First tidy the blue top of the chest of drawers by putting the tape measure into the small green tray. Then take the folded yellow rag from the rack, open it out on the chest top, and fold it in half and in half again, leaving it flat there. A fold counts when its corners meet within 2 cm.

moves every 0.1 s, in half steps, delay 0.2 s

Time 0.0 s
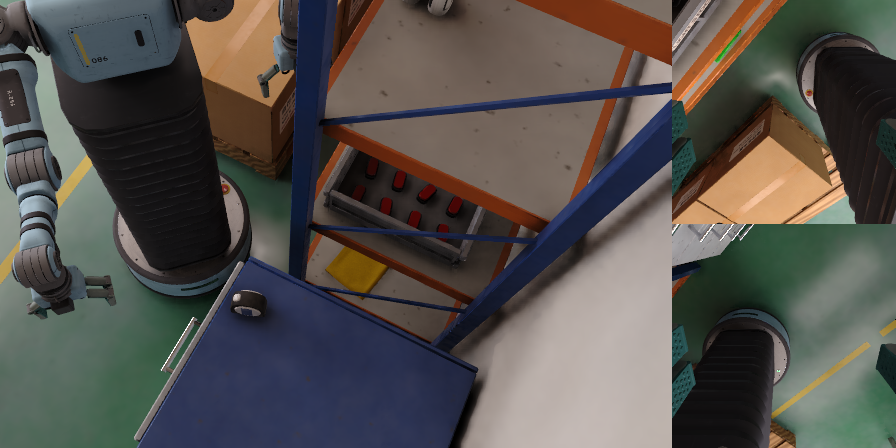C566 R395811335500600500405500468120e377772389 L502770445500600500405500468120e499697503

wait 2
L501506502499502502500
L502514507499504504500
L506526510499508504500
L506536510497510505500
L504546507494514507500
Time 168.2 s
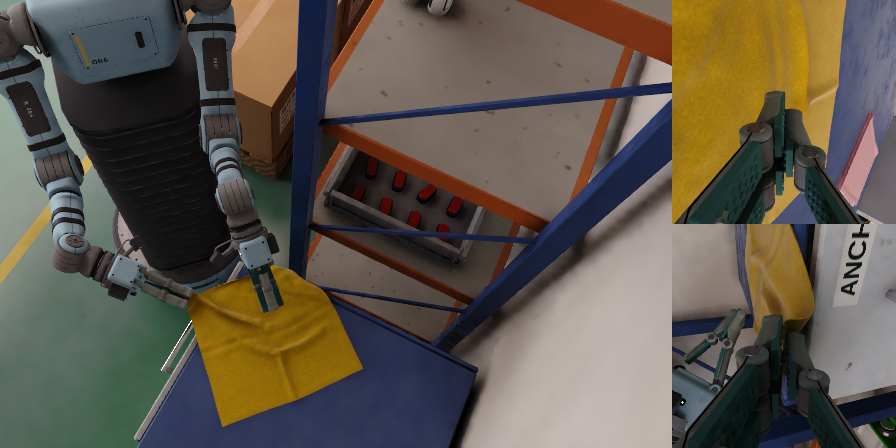C566 R447808339592529472473596509002e374808410 L492804333529559425521419445000e463795430

L498528485490514499500
L500516492
L502506494
R501500496502502501500 L502508492496502499500
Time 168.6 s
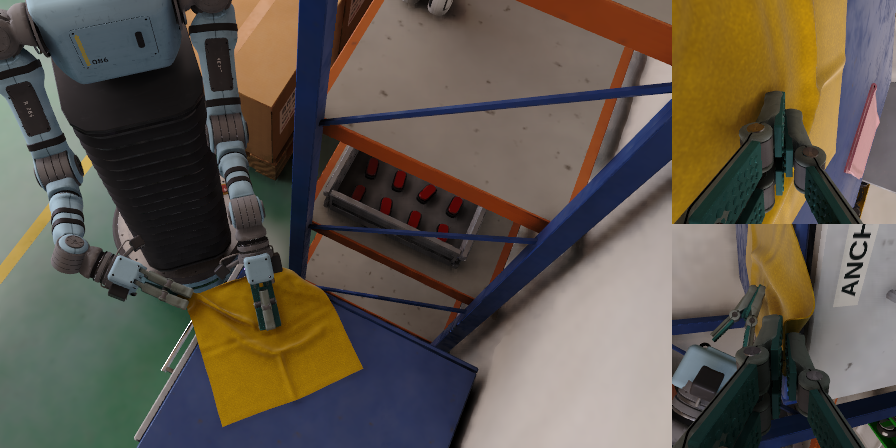C566 R447808339592529472473596509002e374808410 L492810328521553418513415448000e465796431

R504504493 L503508488494500498500
R506504491500502500500 L506508485494500498500
R508504492 L507508483494500498500
R509504490499504502500 L508508479494502498500
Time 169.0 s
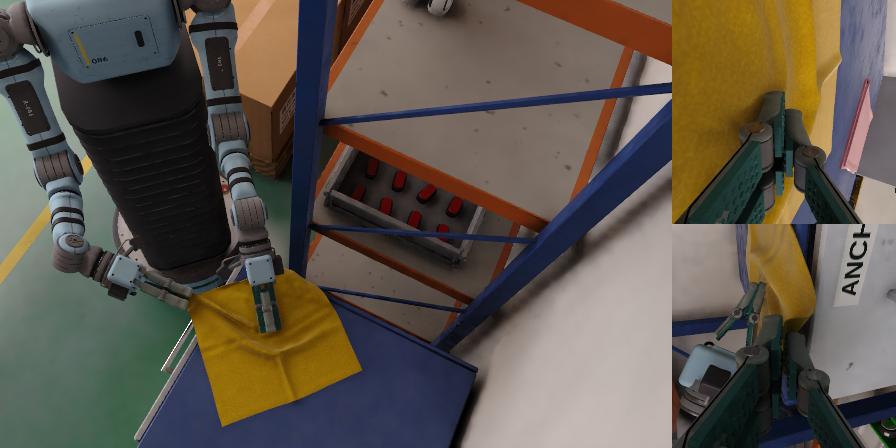C566 R447808339591529472473596510002e374807409 L492810326521550416512413451000e466796431

R508504488499506502500 L508508477494502498500
R508504486 L511508474494500500500
R509504484500504500500 L512508472494500500500
R511504482500506500500 L511508468494500498500
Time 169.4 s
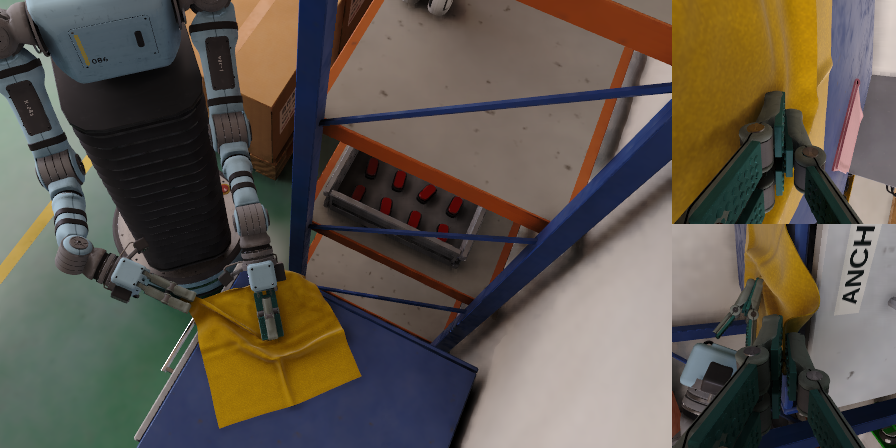C566 R448809337591529469473596510002e376806409 L494811322521545413510411456000e467792429

R512504480500506500500 L511508466494500498500
R509504484499506502500 L510508472
R506502487 L509506482498500499500
R504502493 L505506491
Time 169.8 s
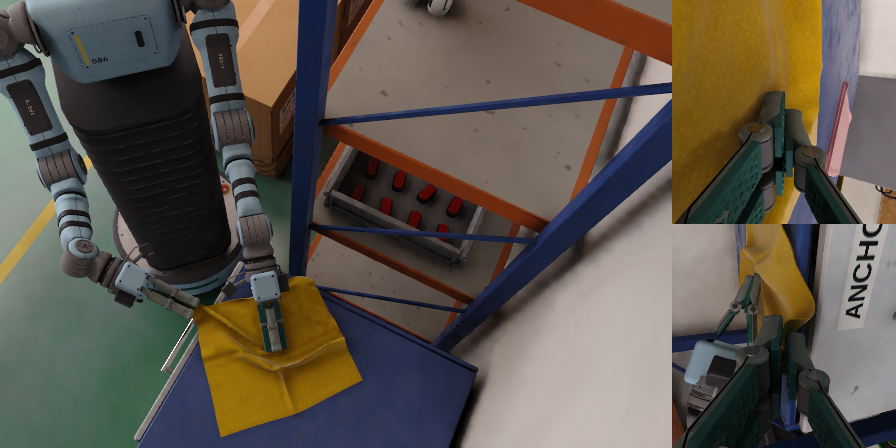C566 R451809334590529466473596511002e378804408 L496811316521540411510408461000e470782424

hold
hold
hold
hold
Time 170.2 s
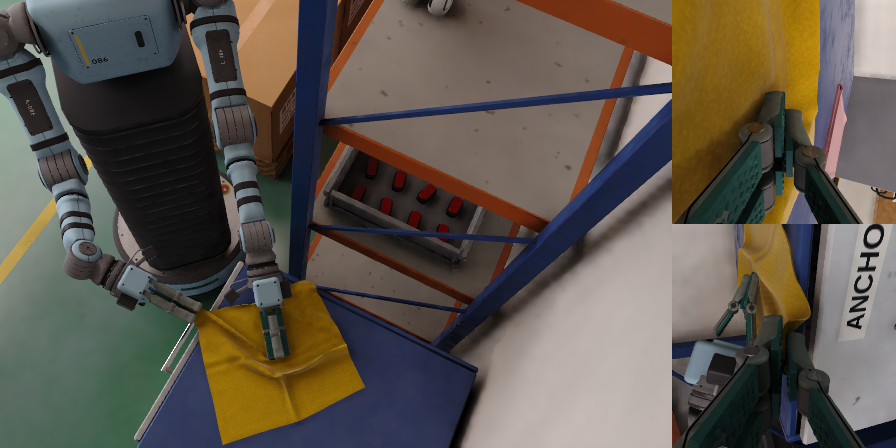C566 R451809333589529465473596511002e378804407 L497811314522539410509408462000e470778423

hold
R501500498
R501502496
hold
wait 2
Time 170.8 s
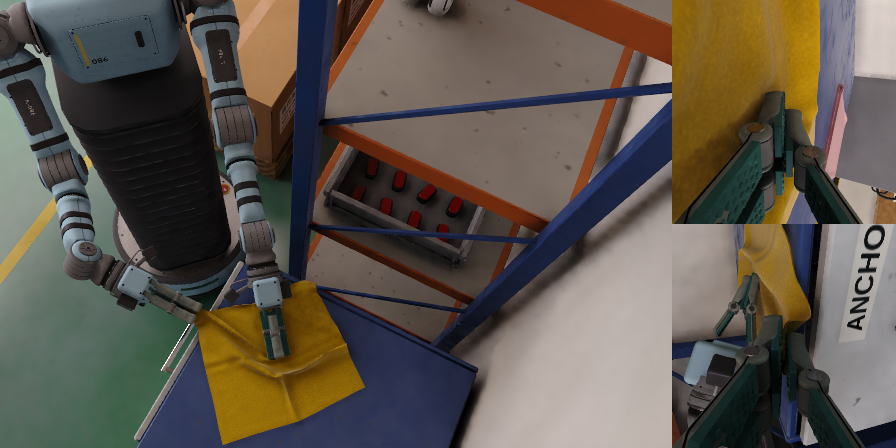C566 R451810332589529465473596511002e378803407 L497811314522539411509408462000e470778423

R499500504500498500500 L499506502504500501500
R498500508 L499506504
R494500513500496500500 L497508510506500502500
R493500517500494500500 L496508515506500502500
R494500515 L495508517506498502500
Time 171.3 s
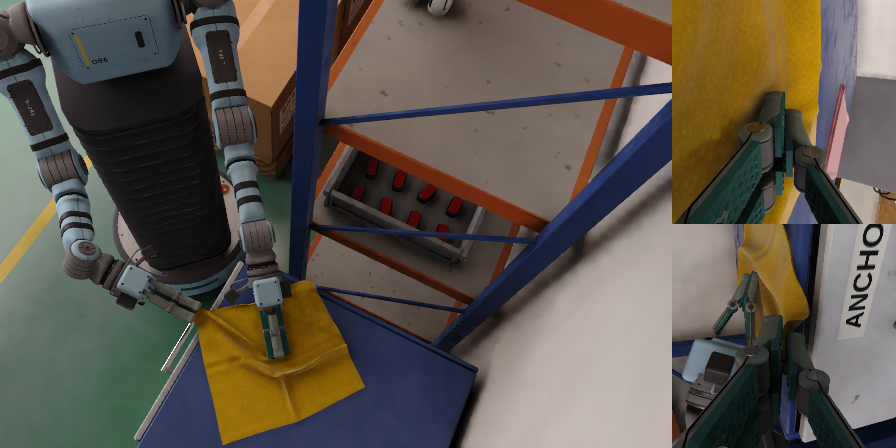C566 R451809334589529466473596510002e378805408 L497811315521541411510409460000e470781424

R497500510500496500510 L495504517506498502500
R499502504500498500505 L495494517508496502500
R500502500502498501514 L497480518508494502500
R500504500 L501464521508490502500
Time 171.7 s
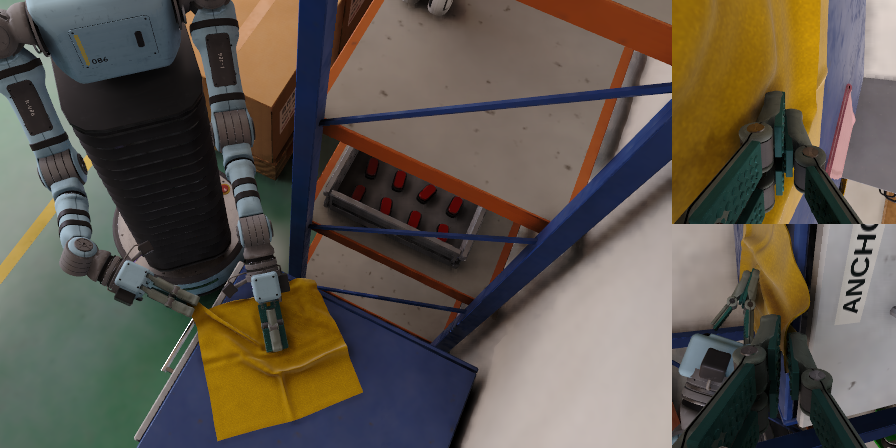C566 R450810336590529468473596510010e377806409 L496810318522545413511411456000e468787426

R498506501500500500530 L502454530508486502510
R495508503 L502454546511476505507
R493508502500500500509 L504460563512468508509
R491504504500498500500 L510464577512462508500
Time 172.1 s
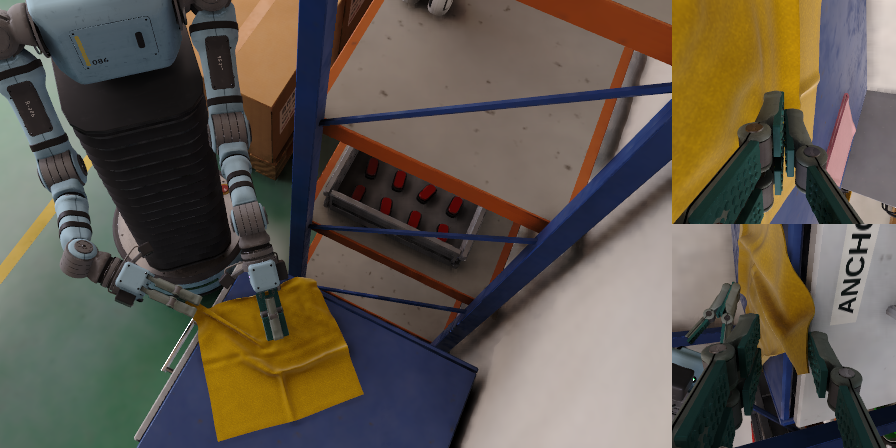C566 R450811336590529469472596510034e376806409 L496802325529551419518414453004e465790427

R486500507499496502503 L512472586513460506509
R475498510501496502500 L511478588513460506500
R468496510501494502503 L509486581512462508511
R468494510501494502500 L507496572512464508500
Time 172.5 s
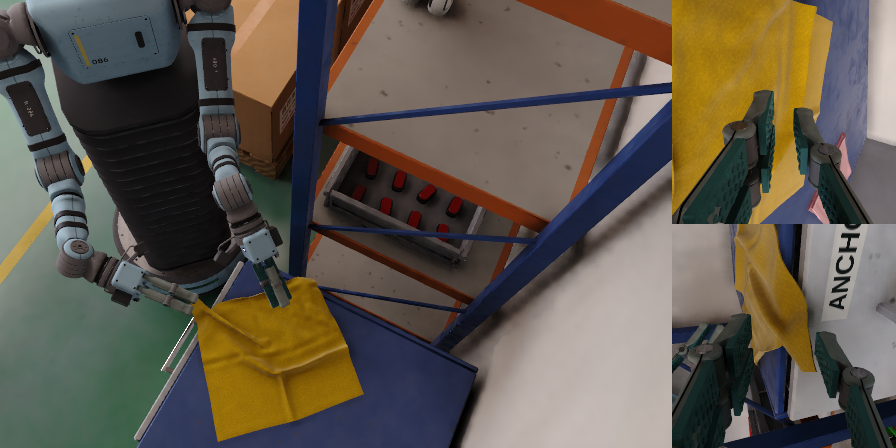C566 R446811337591530471471595510045e374807409 L498795342545558432534419453013e459795429

R475494510501494502500 L503504565512466508516
R484498504 L503512559511468507500
R494498500 L502518554508468508517
L503526551508468508500
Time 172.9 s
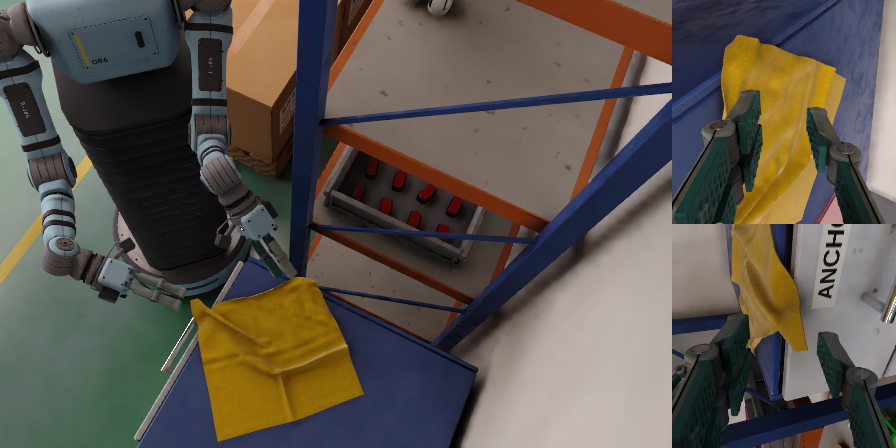C566 R441810339591532474469595510048e370808409 L499795355556565448548424457037e454796430

L502532548510468509510
L500530537509474506500
L498522524507482504500
L499512512505490503500
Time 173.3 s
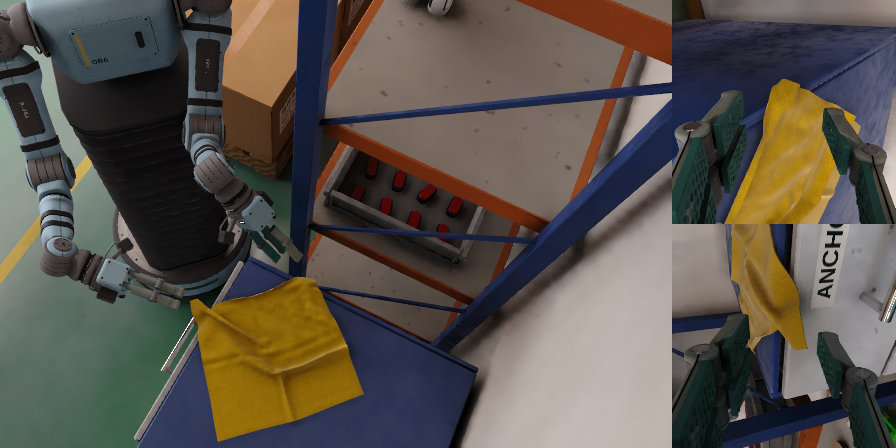C566 R441810339591532474469595510048e370808409 L499801364561570462560429464055e451798431

hold
hold
R502500501499500502500
hold
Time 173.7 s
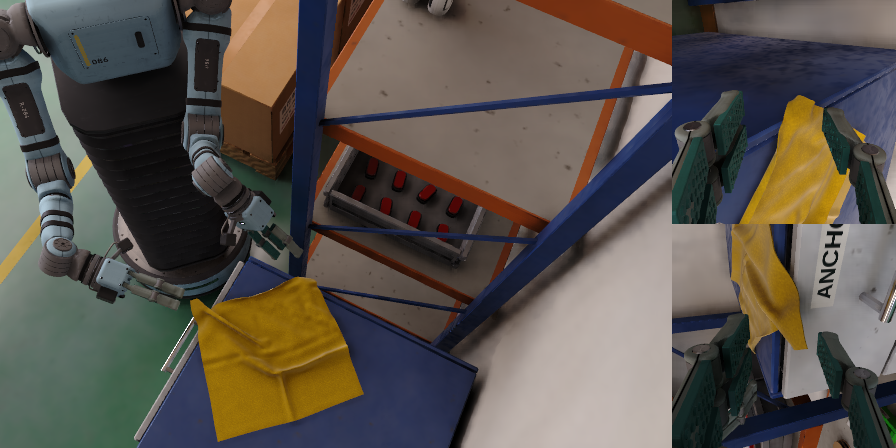C566 R441810339591532474470595510048e370808409 L499803366561572467563430465055e451798431

R499500502
hold
L500500500502500499500
R501504502 L500500500512512495500
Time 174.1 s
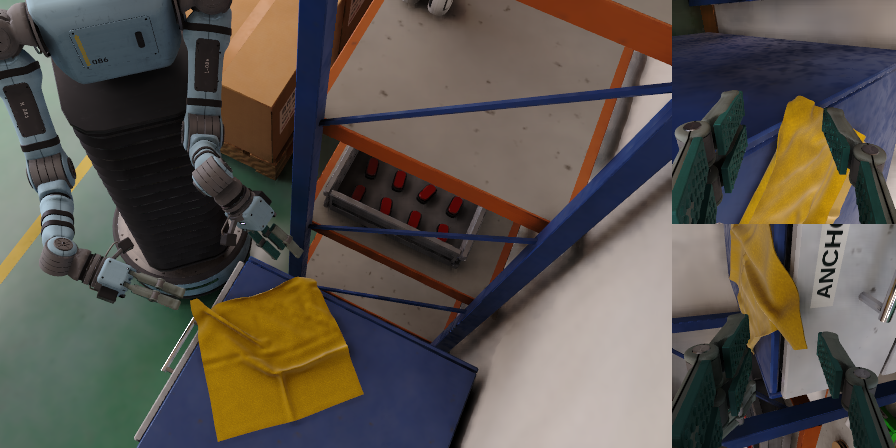C566 R441810339591533474469595509048e370808409 L499803366561572467563430465055e451798431

R502508507501500498503 L500498500526526488497
R505514512 L501496502541546480500
R508518515501502498504 L501496502553562473500
R511516513499502498500 L501496502560570469500
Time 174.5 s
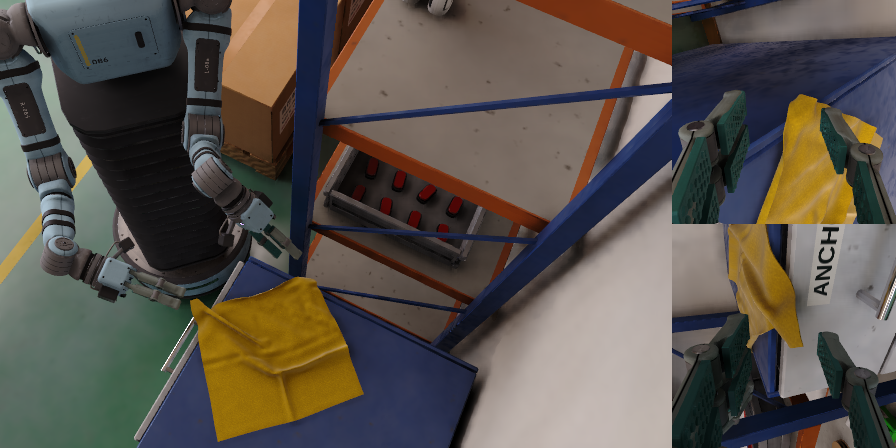C566 R441812340591532474469595510051e370809409 L499802366561572468553432449052e451797431

R514512510499502498500 L502496501563572465500
R517506505499502498500 L502498501565572466500
R523504500501504498500 L502500501568574464500
R527500493 L500502500568574464500
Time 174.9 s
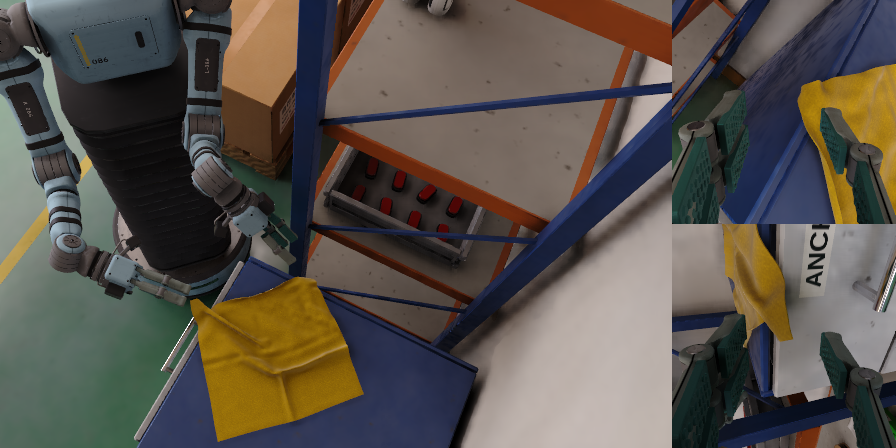C566 R444815342591531473471595510052e371811413 L499802366562572468503457410052e451797430

R532500488501502498500 L501502498570576465500
R528500487 L501502498569574467500
R522500489501502498494 L501504498567572466500
R512498493501502496500 L499506496565568468500
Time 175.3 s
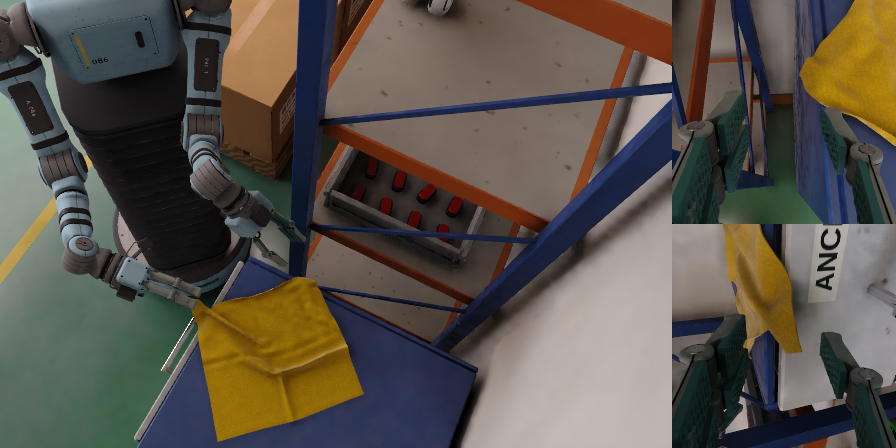C566 R450815340591529471473596510052e376809412 L500802366564571470444516419052e451796430

R505496497499500498473 L499506496562564469500
R499494498 L501506496562562471500
R498490499500500500470 L502510494559558472500
R498488501500502500500 L502512492550550476500
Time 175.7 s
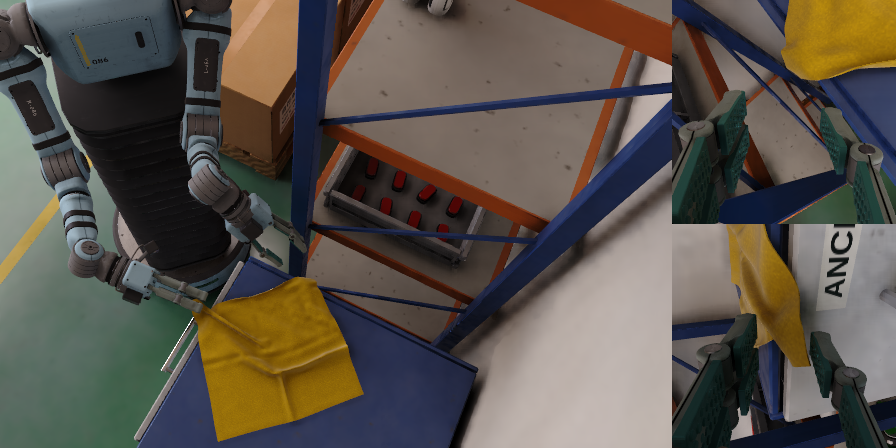C566 R452814339592528471474596510025e377807411 L500803365566570472425558469052e450796430

R499488502500502500483 L502514492541542480500
L504516493531532484500
L505516491525524486500
L504514493518518488500
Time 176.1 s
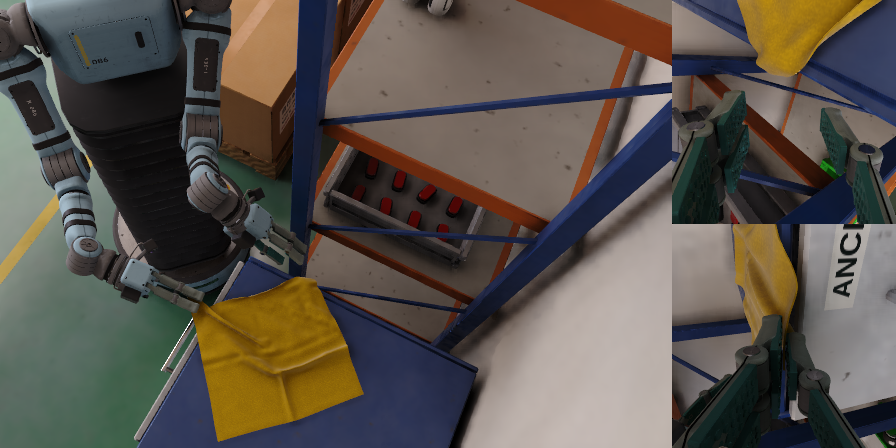C566 R452812339591528470474596511002e377808411 L500806363568568473432572513052e450796430

L502510494512512493500
hold
hold
L500500500
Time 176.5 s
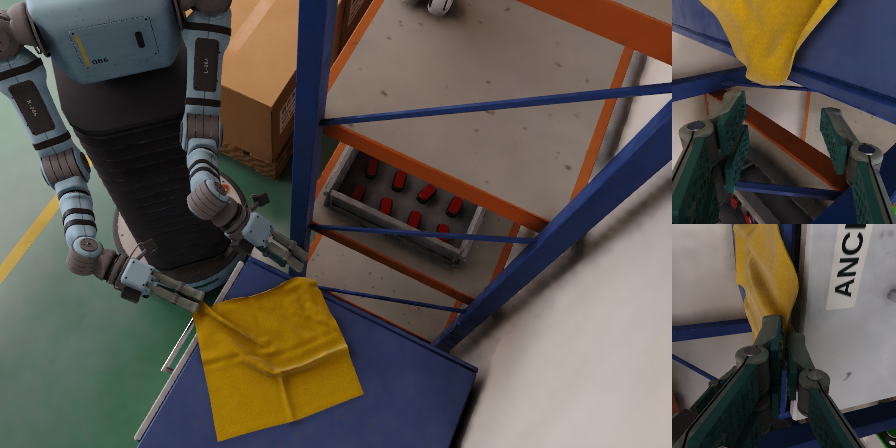C566 R452812339591528470474596511002e377808411 L501809362569567474438574526052e450796430

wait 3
R500498500
hold
R499498502
hold
hold
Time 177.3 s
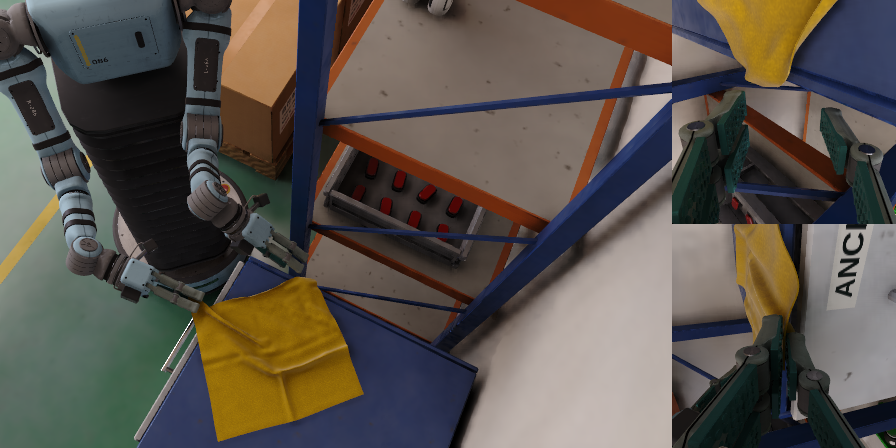C566 R452812339591528470474596511002e377808411 L501809361569567474438574526052e451796430

hold
L503504497499502498497
R500500500 L506508491497504497500
L512512485495506495500
L515516481496506493500
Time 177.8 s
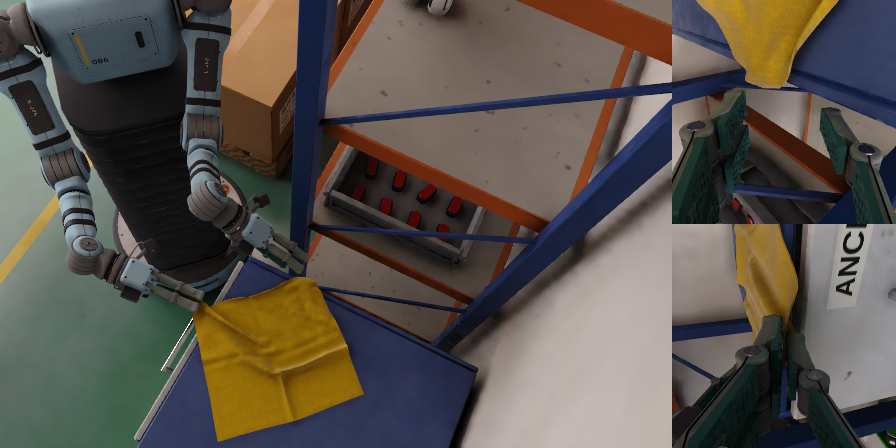C566 R452812339591528470474596511002e377808411 L502810361570566472439575526049e451797430

L517514482494506492500
L517510482494506492500
L519504484494506492500
L518500486494504492496
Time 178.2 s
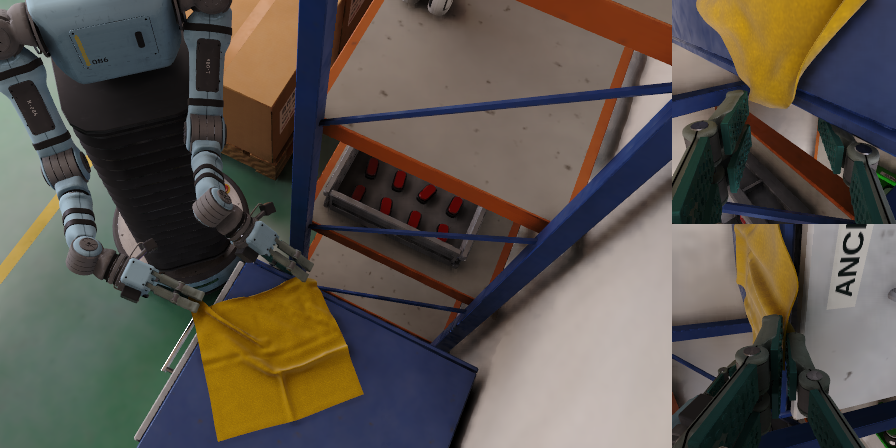C566 R452812339591528470474596511002e377808411 L505812357572561468444579526049e453798431

L516498488496504493500
L515496490496502491496
L513490491496500493500
L508484492498500493500
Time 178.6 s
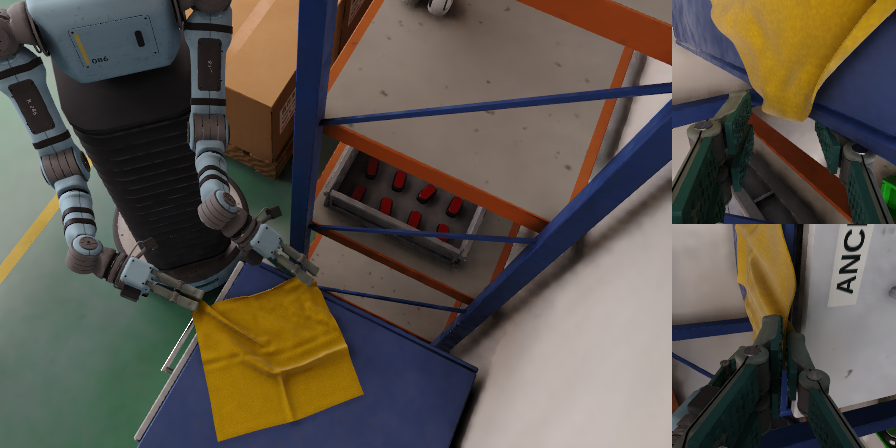C566 R452812340591528470474596510002e377808411 L508812355574556464450583525043e454798432

L506476493497500495500
L506470493495500495495
L504472493496500493500
L503480490496500493500
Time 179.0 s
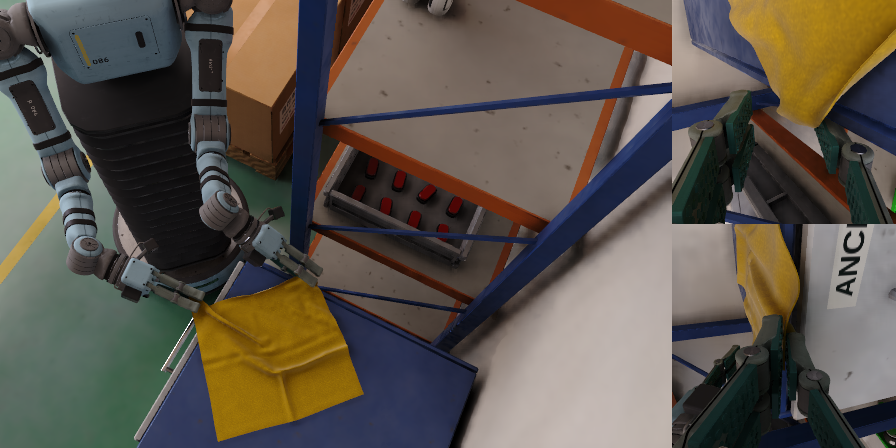C566 R452812339591528470474596510002e377808411 L510808354576553463453585523039e455797431

L504488485495498495500
L506490479495498497496
L506492477497498497500
L506500485499498498500
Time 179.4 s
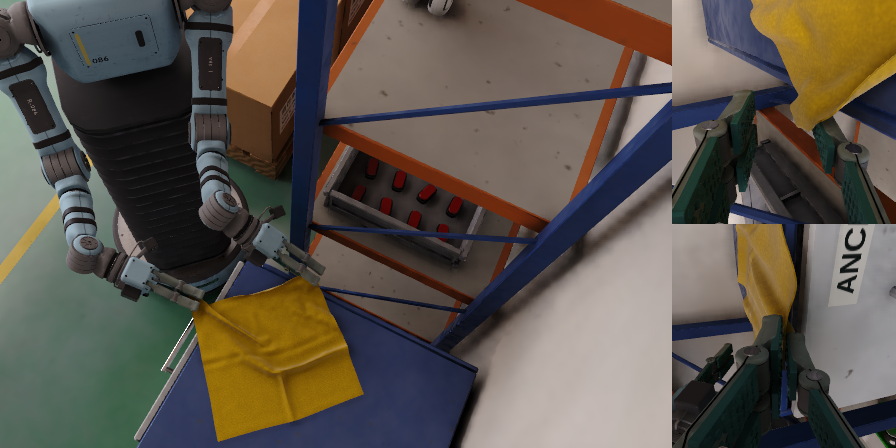C566 R452812340591528470474596510002e377808411 L511805352579548462456587521036e455795429

hold
L500498500
hold
hold
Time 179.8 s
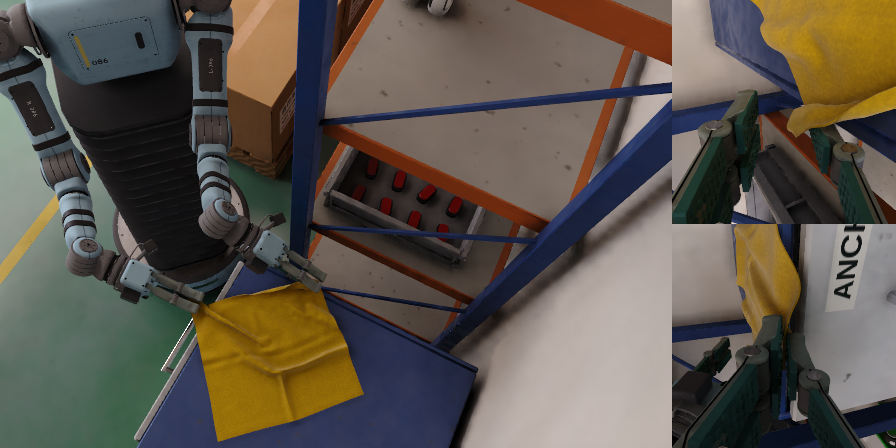C566 R452812339591528470474596511002e377808411 L512805349580547463457588520036e456793428

hold
hold
hold
hold
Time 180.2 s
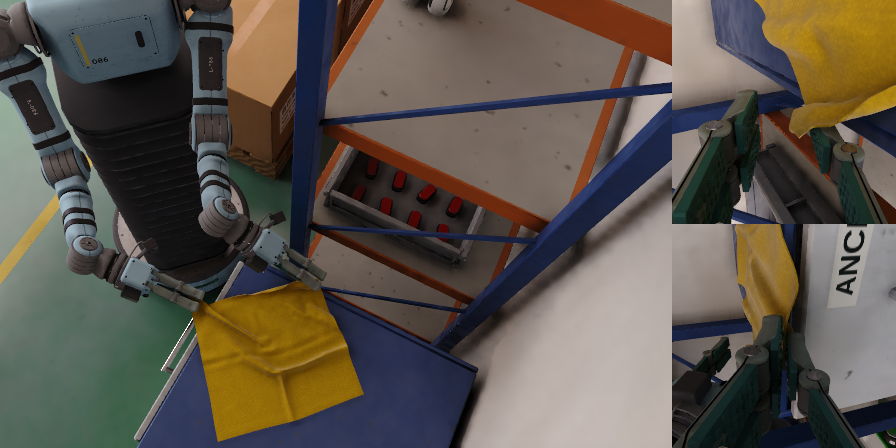C566 R452812339591528470474596511002e377808411 L512805350580547463457588520036e456793428

L500500500
hold
hold
hold
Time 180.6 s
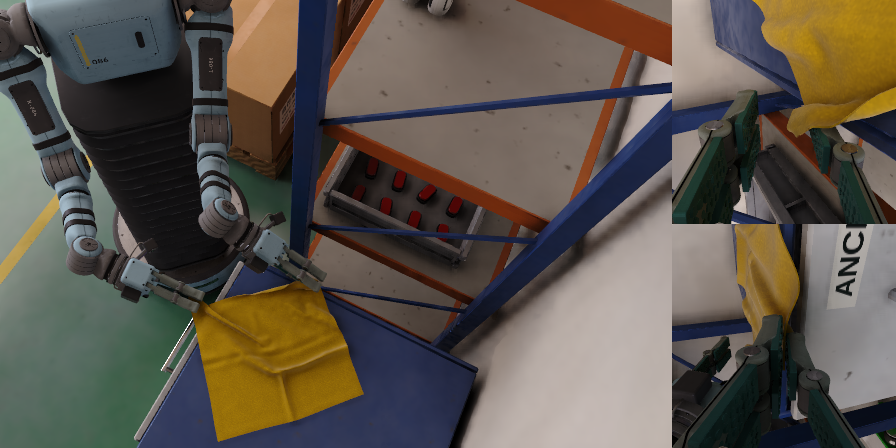C566 R452812339591528470474596511002e377808411 L512805350580547463457588520036e456793428

hold
R496500499 L498502501500500500496
R492498500 L498506501500500500487
R487496501 L495508503499500498500
R485496500 L495510503499500498495
R484496498498500499500 L495508503
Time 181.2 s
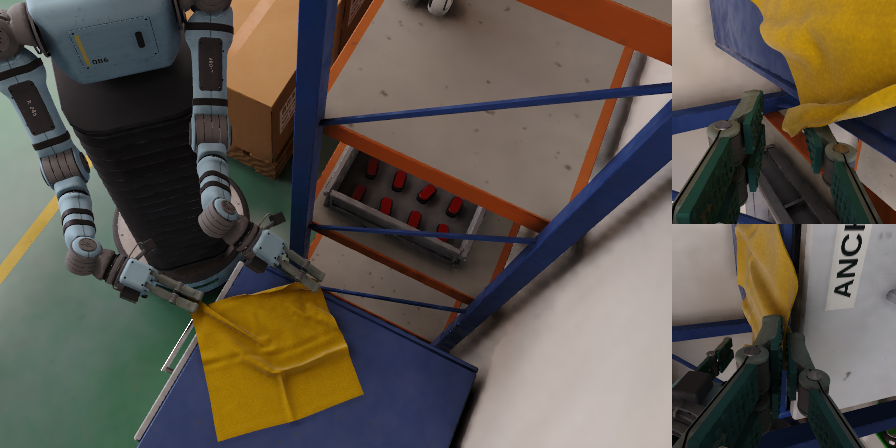C566 R451812339591528470474596511002e377808411 L512806350580547463457588520023e456794428

R482498497 L498504501501500498500
R482498497
R482496497
R482496497500502500500
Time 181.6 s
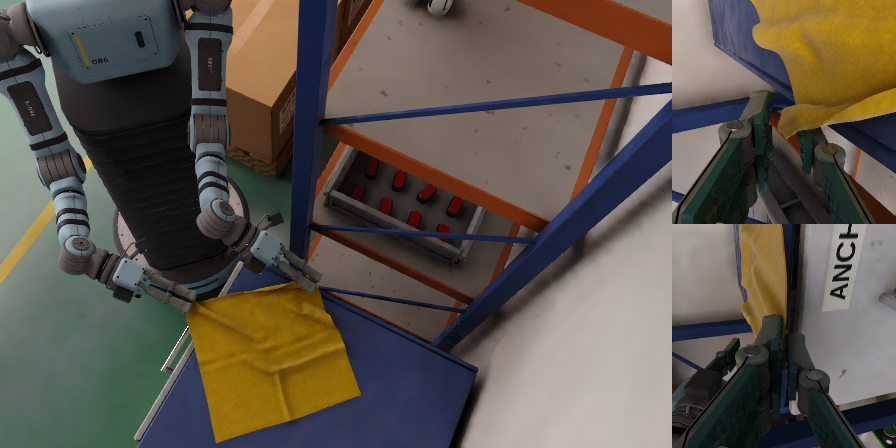C566 R447812339591528470474596510002e374809411 L511807350581546463459589520018e455795429

R482498497
R486498498
R492498500
hold
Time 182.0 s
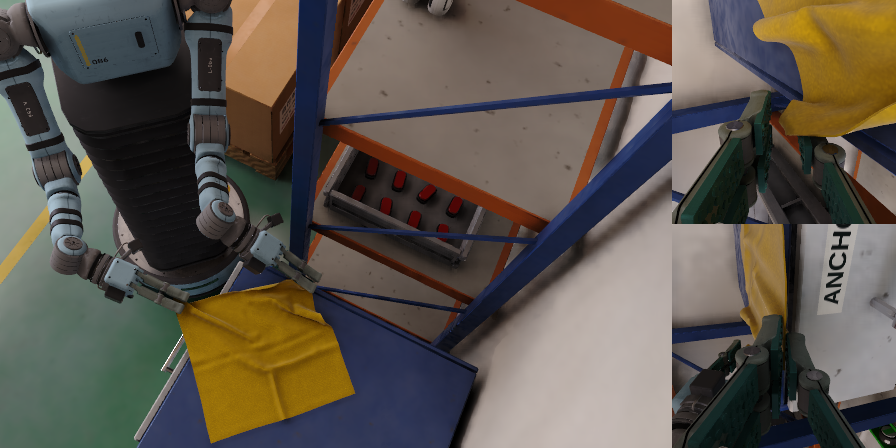C566 R444811338591528469474596510002e371810411 L511807350581546463459589520018e455795429

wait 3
L499500502
hold
L499500502
hold
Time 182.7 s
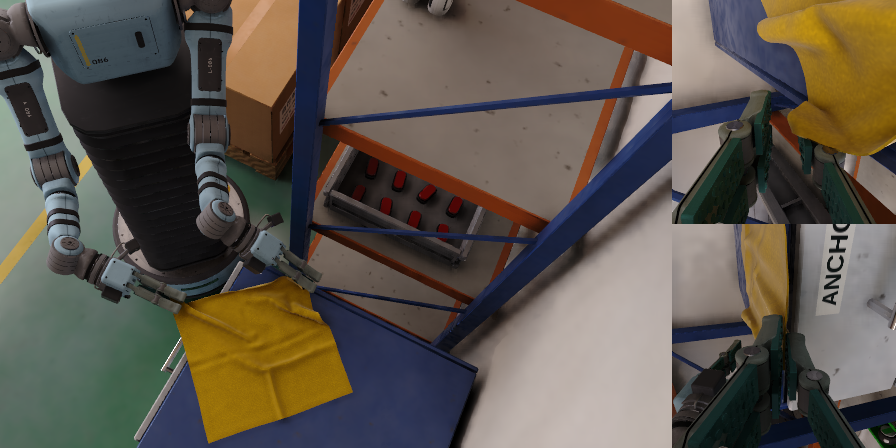C566 R443811338591528469474596510002e371810411 L511807350581546463459589520018e455795429

hold
L496500499498500499497
L493502496499500498500
L491506495499500498492
L491508495499500498486
L490508497
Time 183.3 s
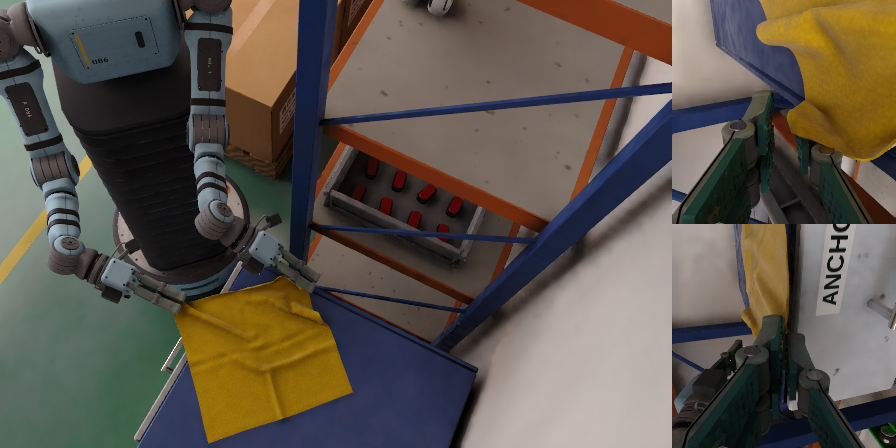C566 R443811338591528469474596510002e371810411 L510808350581545462460589519012e454795429

L492508500
hold
hold
hold
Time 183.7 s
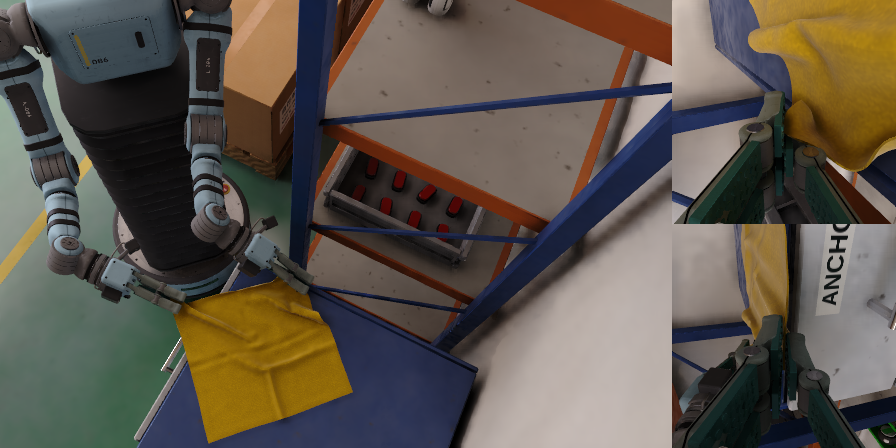C566 R443811338591528469474596510002e371810411 L508809349582544462460590518000e453795430

L504500509
L506498516501500502500
L506498522503500505500
L504496524503500505500
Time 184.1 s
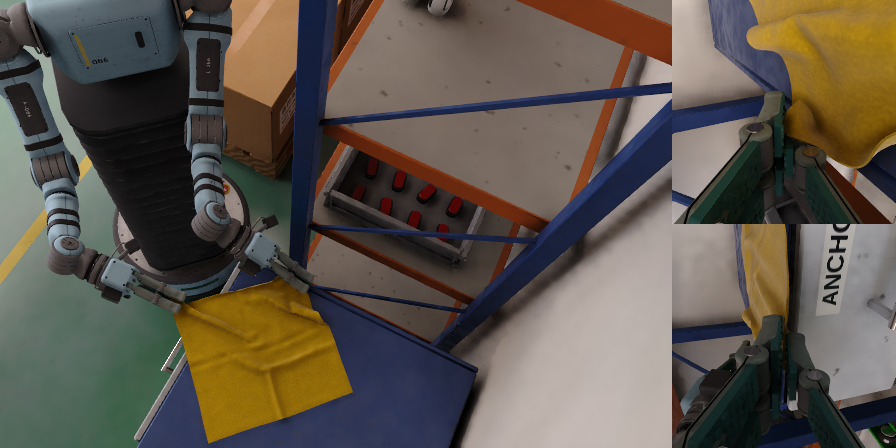C566 R443811338591528469474596510002e371810411 L509809351581544462460590519000e453797431

L502486515503500505500
L499474504503500505500
L492466492504500507500
L484464481504498507500
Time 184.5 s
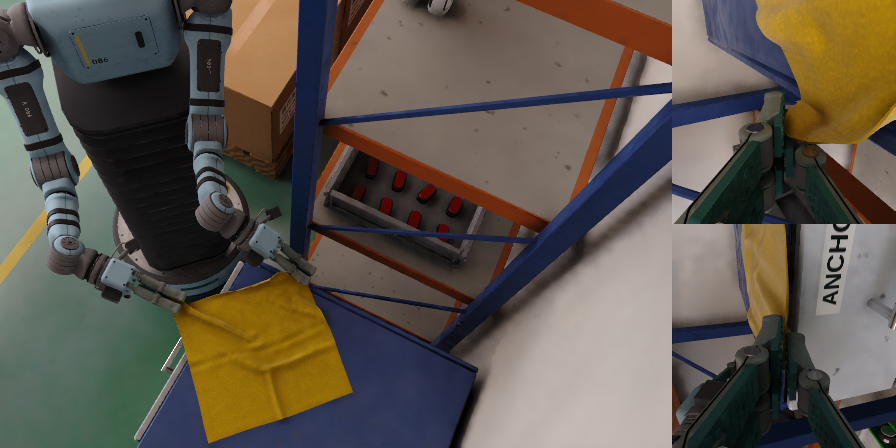C566 R443811338591528469474596510002e371810411 L510807354579548462457588520000e453799432

L478478465504498507500
L475496454502500507500
L478510453
L483520462501502504500
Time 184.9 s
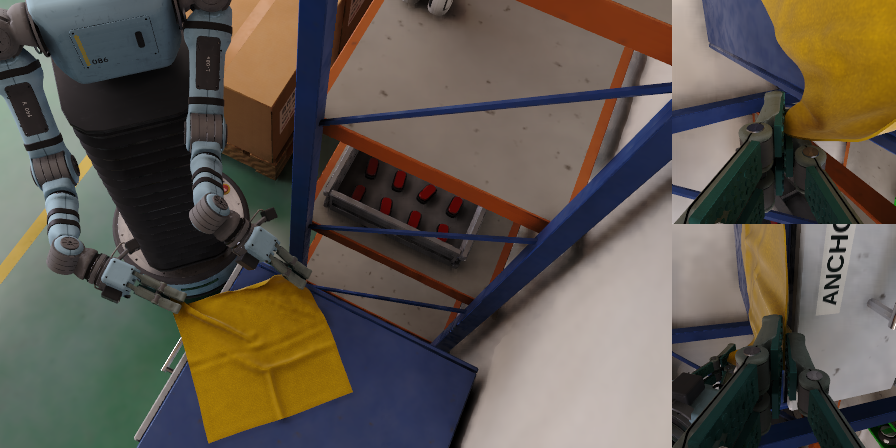C566 R443811338591528469474596510002e371810411 L506802347577553465452585523000e454788425

L490534477
L494544490
R501498502 L497534497
R505498505500498500500 L500518500
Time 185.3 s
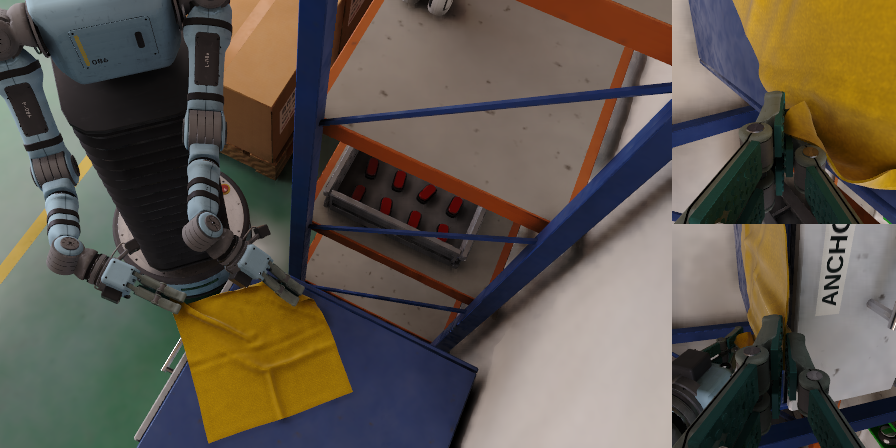C566 R443811338591528469474596510002e371810411 L503809342576554465451584523000e455781422

R509500511499496502500 L504508507
R513500512 L508506515
R517502513500498500500 L513506522
R519502513500496500500 L516506525
